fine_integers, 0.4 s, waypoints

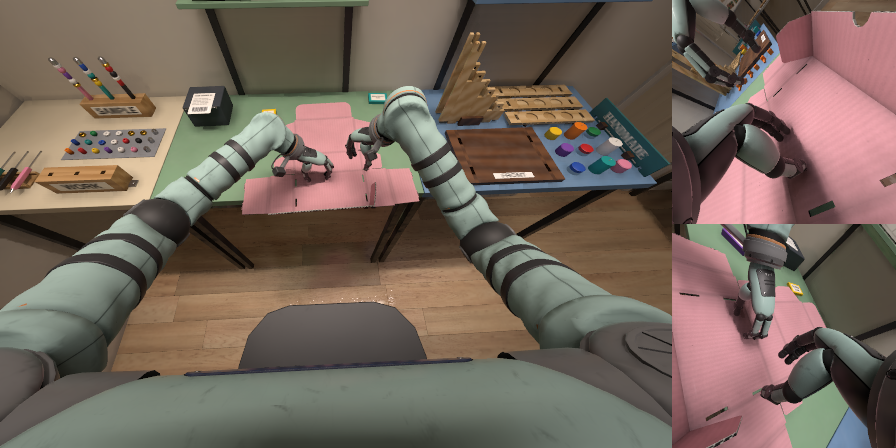R 538 -85 94, -5 -3 -100, 82 57 -6, 45, tips 13 11 104, 18 68 105, 3 68 105. L 552 30 15, 0 0 -100, -20 98 0, 40, tips 14 -13 105, 19 -66 105, 3 -66 105. Base. Camera 122 -3 546, 45 -2 -89, -4 -100 1
53845,-8521,9421,-14447,-27488,757,4455,1306,1061,10447,1782,6760,10545,339,6793,10545,55164,2966,1481,-3210,31251,-11,4015,1370,-1311,10454,1863,-6594,10521,295,-6578,10508,0,0,0

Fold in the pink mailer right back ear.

58489,-11909,8898,-10405,-29946,-2479,4464,1242,1084,10448,1779,6755,10543,342,6724,10540,55186,3203,-49,-3097,31285,-5,4177,486,-1234,10376,1759,-6686,10614,381,-6715,10615,6,-19,0
